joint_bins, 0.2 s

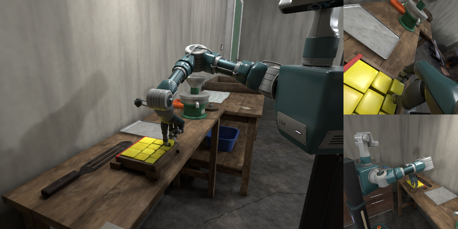R joints 109 41 -123 108 -82 104 1, 441 -226 62, 0 0 -100, -49 -87 0, 31, tips 16 22 125, 24 68 126, 7 69 126, -10 41 61, -22 40 55. Torso joints 603. Base. Camera 479 551 418, -6 -95 -30, -100 6 0

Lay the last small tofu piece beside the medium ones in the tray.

128 128 128 128 128 128 128 88 128 126 128 128 130 128 128 130 128 128 128 128 128 128 128 128 128 128 128
